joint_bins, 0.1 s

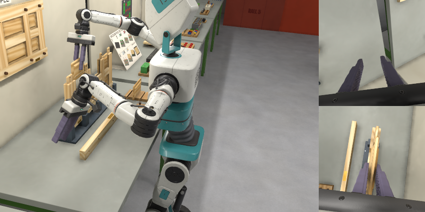R joints 117 6 -95 54 126 -88 141, 528 45 344, 0 34 -94, 100 0 0, 17. L joints 67 96 -53 126 74 -88 20, 402 485 214, 39 28 -88, 10 93 34, 47. Torso joints 395. Base. Camera -203 1496 939, 18 -88 -45, -97 -23 6

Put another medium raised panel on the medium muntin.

128 128 128 128 128 128 128 0 128 128 128 128 128 128 128 93 128 128 128 128
